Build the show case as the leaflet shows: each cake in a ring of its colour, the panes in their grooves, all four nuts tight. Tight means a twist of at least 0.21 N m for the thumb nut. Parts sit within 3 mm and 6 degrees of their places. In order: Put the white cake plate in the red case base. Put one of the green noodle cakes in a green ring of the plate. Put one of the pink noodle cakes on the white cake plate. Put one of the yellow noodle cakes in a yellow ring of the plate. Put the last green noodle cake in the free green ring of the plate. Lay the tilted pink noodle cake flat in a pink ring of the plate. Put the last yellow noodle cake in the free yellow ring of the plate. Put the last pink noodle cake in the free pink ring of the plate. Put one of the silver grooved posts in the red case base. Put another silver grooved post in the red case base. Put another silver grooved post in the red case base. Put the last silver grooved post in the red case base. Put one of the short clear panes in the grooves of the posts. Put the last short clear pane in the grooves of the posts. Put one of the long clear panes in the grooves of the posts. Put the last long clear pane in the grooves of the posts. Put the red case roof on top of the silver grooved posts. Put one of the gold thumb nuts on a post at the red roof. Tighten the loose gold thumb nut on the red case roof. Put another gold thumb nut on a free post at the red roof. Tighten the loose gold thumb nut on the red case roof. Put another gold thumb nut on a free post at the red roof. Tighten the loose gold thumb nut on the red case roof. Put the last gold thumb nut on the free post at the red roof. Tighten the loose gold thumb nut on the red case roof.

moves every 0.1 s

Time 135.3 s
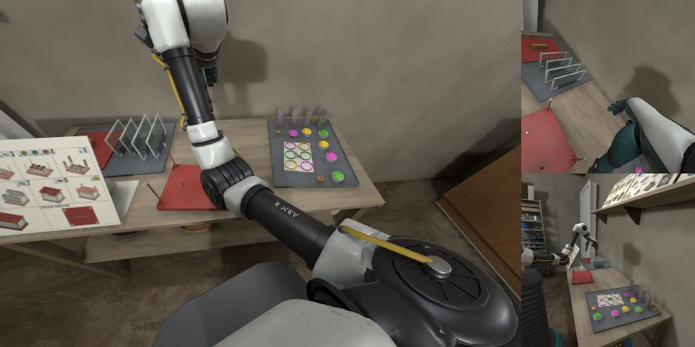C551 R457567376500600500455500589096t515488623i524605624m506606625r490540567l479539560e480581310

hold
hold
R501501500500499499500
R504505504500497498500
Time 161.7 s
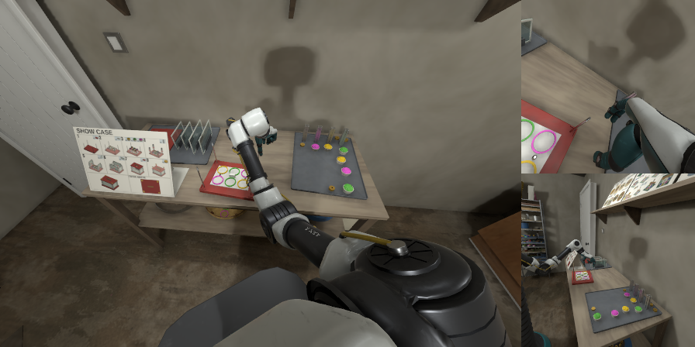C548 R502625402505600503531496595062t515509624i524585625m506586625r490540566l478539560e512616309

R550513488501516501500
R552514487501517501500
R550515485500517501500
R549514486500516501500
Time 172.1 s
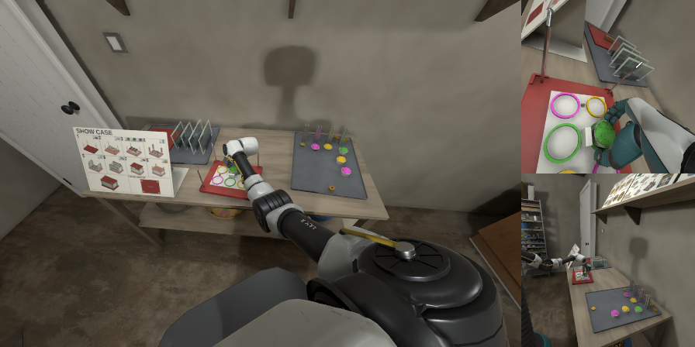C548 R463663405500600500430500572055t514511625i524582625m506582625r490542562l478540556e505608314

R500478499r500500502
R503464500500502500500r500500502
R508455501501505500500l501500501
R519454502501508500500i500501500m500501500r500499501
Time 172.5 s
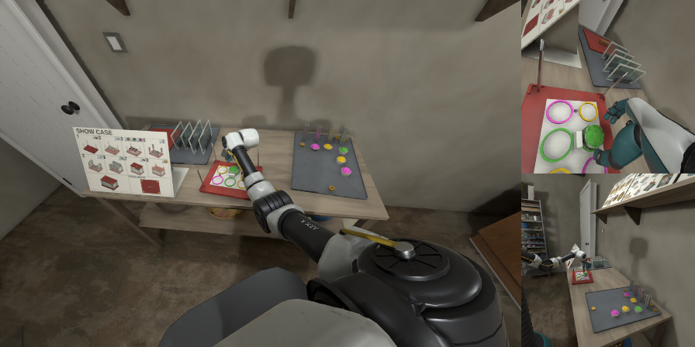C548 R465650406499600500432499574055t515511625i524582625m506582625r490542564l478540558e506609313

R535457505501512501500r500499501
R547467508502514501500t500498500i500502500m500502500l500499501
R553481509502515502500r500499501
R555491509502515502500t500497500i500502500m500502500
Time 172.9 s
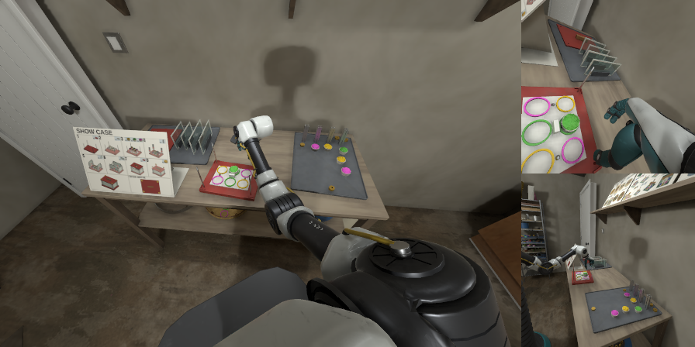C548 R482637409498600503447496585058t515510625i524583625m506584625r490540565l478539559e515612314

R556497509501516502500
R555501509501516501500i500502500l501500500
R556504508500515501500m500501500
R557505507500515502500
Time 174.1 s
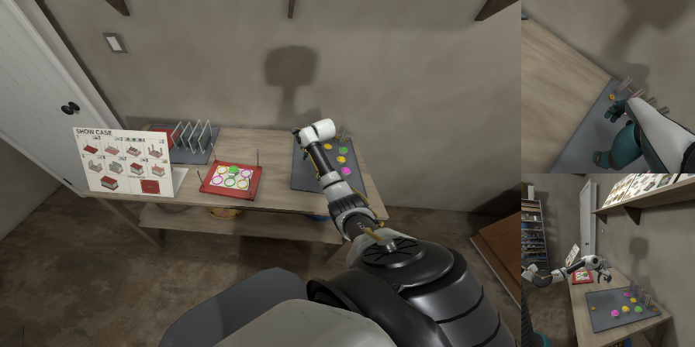C548 R553644415494600498514502599062t515508625i524585625m506585625r490540566l479539559e560611312

R557506491497512499500
R558507490498510498500
R557508491500508498500
R556509491501506498500
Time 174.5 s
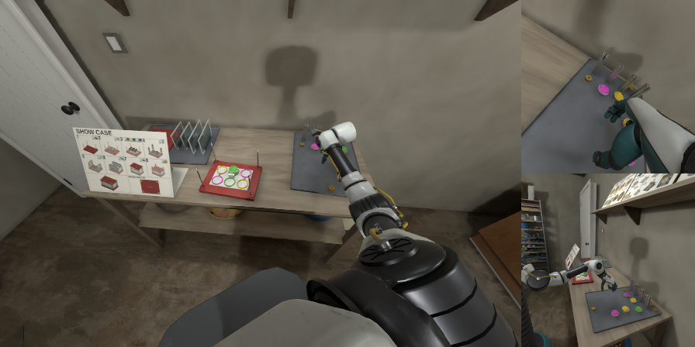C548 R577648412495600496529505596062t515508625i524585625m506585625r490540566l479539559e573606309

R556510490501505497500
R555511491501505497500
R553513492502505497500
R544514493502506498500
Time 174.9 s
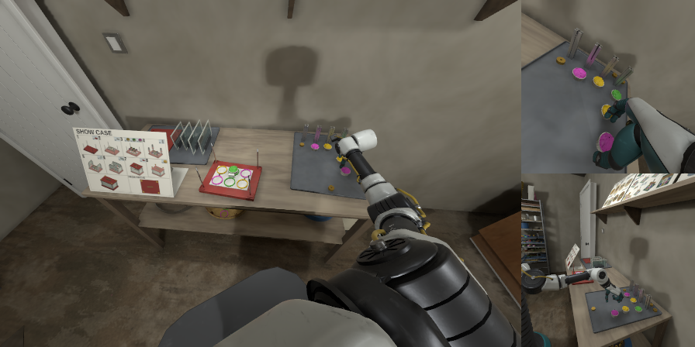C548 R597652409498600498535503594062t515508625i524585625m506585625r490540566l479539559e581602306

R528514494502507498500
R513511496502506499500
hold
hold
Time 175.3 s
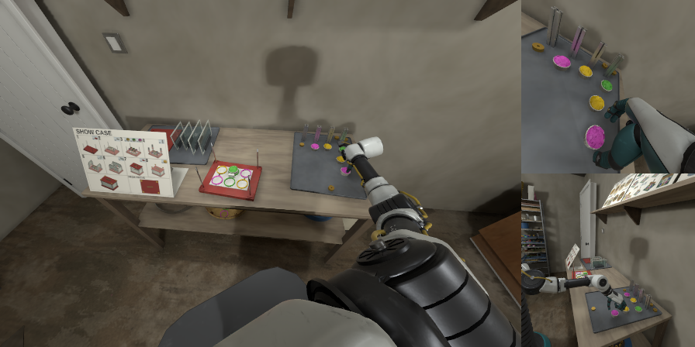C548 R608658407499600500543500590062t515508625i524585625m506585625r490540566l479539559e581602305

R499498499
hold
hold
hold
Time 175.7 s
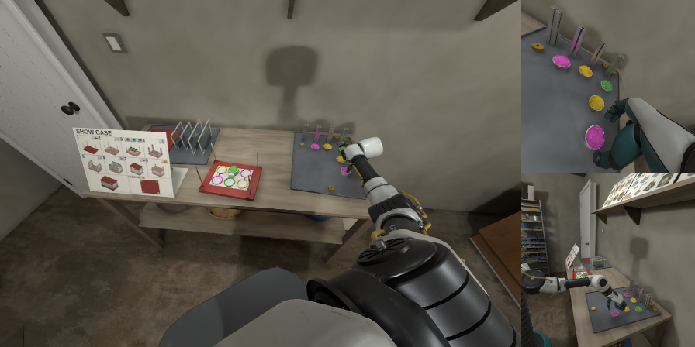C548 R608658408500600500543500590062t515508625i524585625m506585625r490540566l479539559e581602306

R498507499t500502500i499498500m500499500
R497517500t500505500i499497500m500497500r500501498l500500498
R496522500t500501500i500499500m500499500r500501500l500500501
R497520499500500499500t500505500i500497500m500497500r500500499l500500499
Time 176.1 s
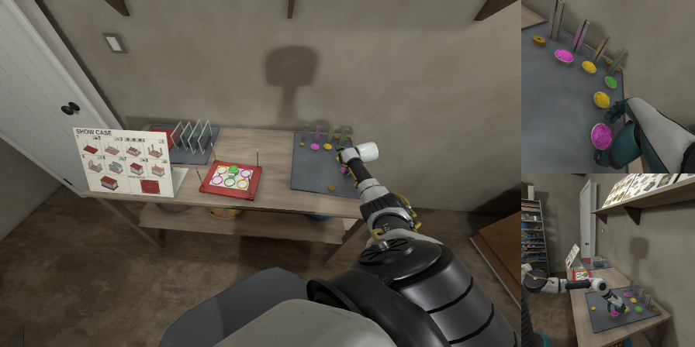C548 R608666408499600500543500590057t515511625i524583625m506583625r490541565l479539559e577604308

R498512498t500501500i500499500m500499500r500500501l500500501
Rt500505500i500497500m500497500r500500499l500500499
Rt500499500i500499500m500499500r500500501l500500501
Rt500504500i500495500m500495500
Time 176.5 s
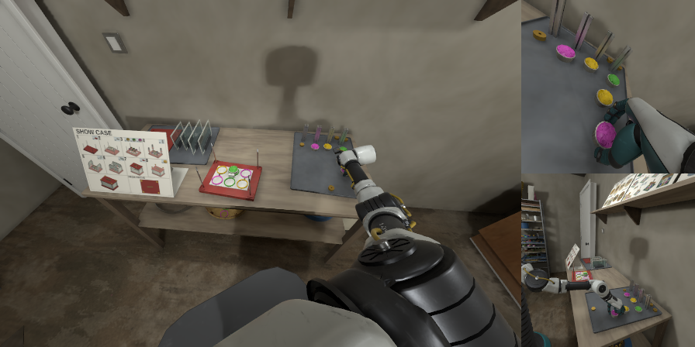C548 R608668408500600500543500590052t515514625i524581625m506581625r490540565l478539559e574605309

Rt500504500i500495500m500495500
Ri500495500m500495500
Rt500504500i500495500m500495500
Rt500500499i500495500m500499500
Rt500501500i500499500
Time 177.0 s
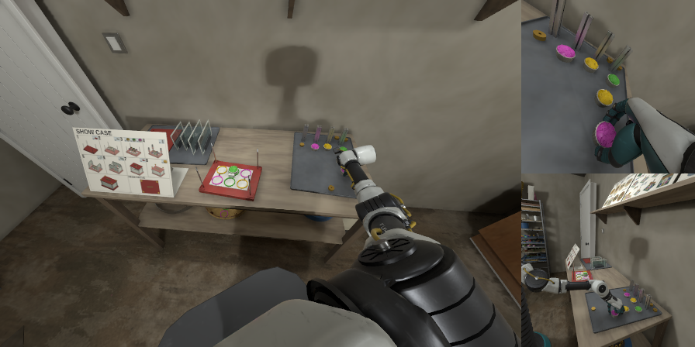C548 R608668408500600500543500590044t515516625i524574626m506576625r490540566l478539560e575605309

Rt500507499i500499499m500498499r500500498l501500499
Rr500500497l501500497
Ri500498499m500497499
Ri500497500r500500497l501500497
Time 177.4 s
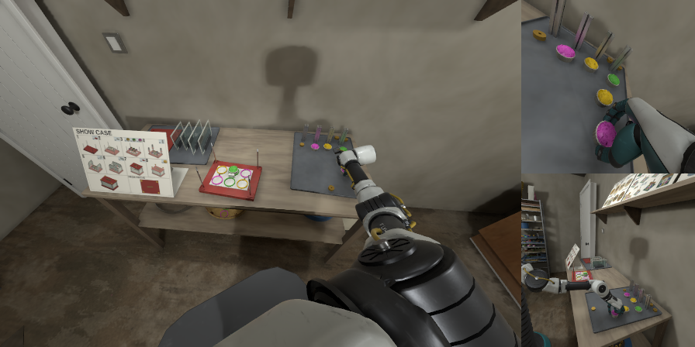C548 R608668408500600500543500590043t515518624i524575625m506576625r490540563l479539557e575605309

R499491498r500500497l500500498
R499479498l500500498
R496471498500499500500r500501498l500501498
R490470497500497500500
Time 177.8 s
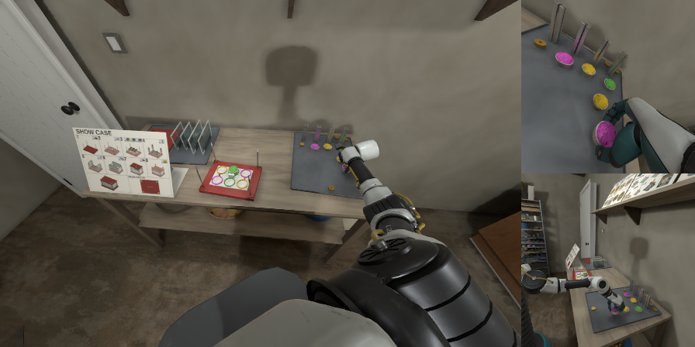C548 R607661408500600500542500591043t515518624i524575625m506576625r490541560l479540554e578604306

R478474496500495500500
R463478495499493500500i499497500m500496500r500501499
R452481494499492501500
R447482493500492501500
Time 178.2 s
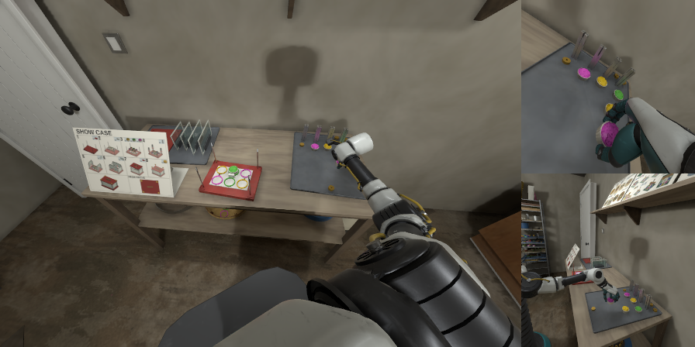C548 R591652406500600500533500594039t515519624i523572625m506575626r490542560l479540554e583604302

R447483493500492501500t501506499m500495499
R447483492499493501500i500498500
R446482492499493501500
R446483492500493500500
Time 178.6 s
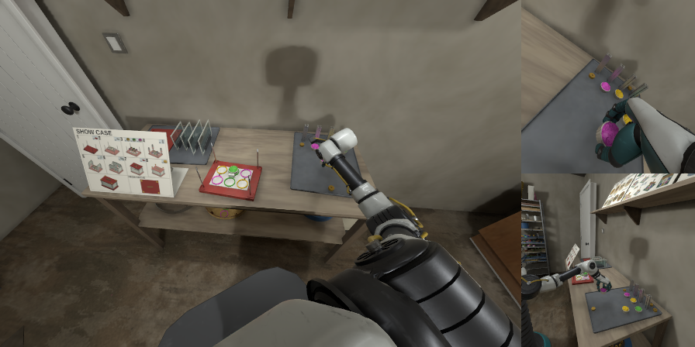C548 R569646403500600500523501597039t516520624i523572625m506575626r490542559l479540554e580608300

R445484492500494500500
R445485493500495501500
R444484493500495501500
R445485494500494500500
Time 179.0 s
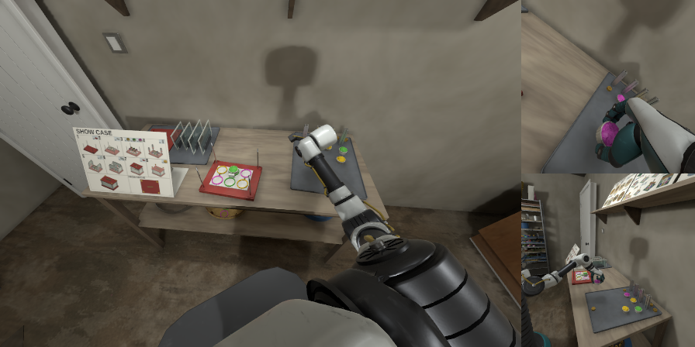C548 R547640401499600500515500599039t516520624i523572625m506575626r490542559l479540554e567616302

R444484494500494500500
R445484495501493500500t499505500
R445484496501492501500
R447484498500491500500
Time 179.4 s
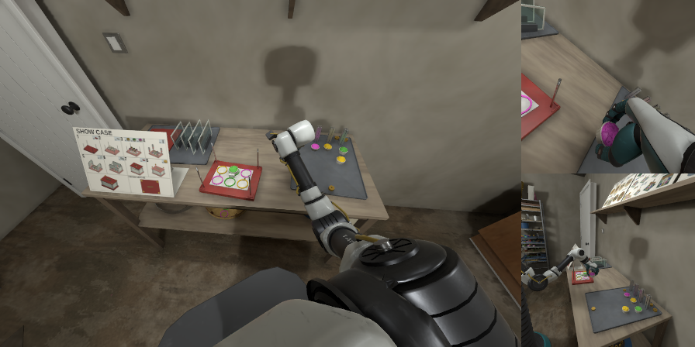C548 R527635399499600501507499600039t516519625i523572625m506575625r490542559l479540554e547621305

R448483499500490500500
R448482499500489500500
R447483500500487500500
R446486502500485500500
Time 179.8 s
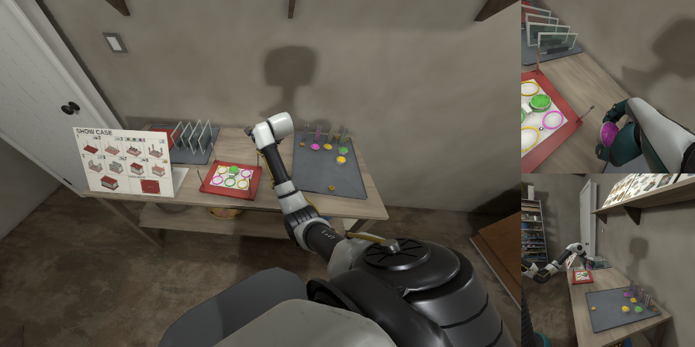C548 R503628400499600500488500599039t515519625i523572625m506575625r490542559l479540554e527620308

R447495503500484500500
R448506503500483499500
R456522503500484499500
R467536502500488500500
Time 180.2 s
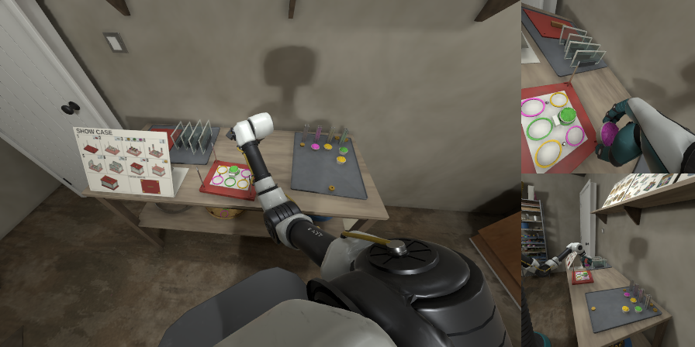C548 R484633402501600499465501594039t515519625i523572625m506575625r490542559l479540554e513616309

R479547501500492501500
R488550500501494501500
R495545499
R500534498501499500500
